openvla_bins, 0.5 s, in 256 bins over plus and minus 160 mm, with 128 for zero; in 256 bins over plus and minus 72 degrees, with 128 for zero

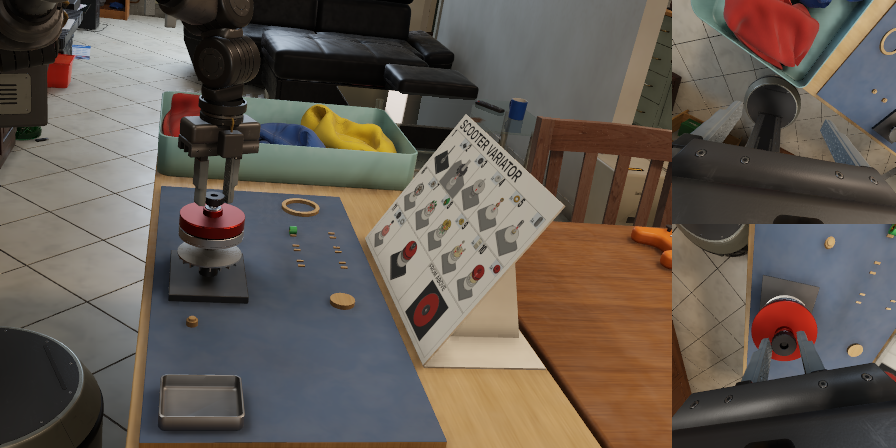R -186 -44 1200, -15 91 40, 82 -11 56, 36. L -356 -422 1589, -14 91 40, 52 41 -75, 110. Base. Camera 623, 13 -91 -40

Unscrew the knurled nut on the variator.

128 128 128 126 139 133 105 128 128 128 128 128 128 255 128 128 128
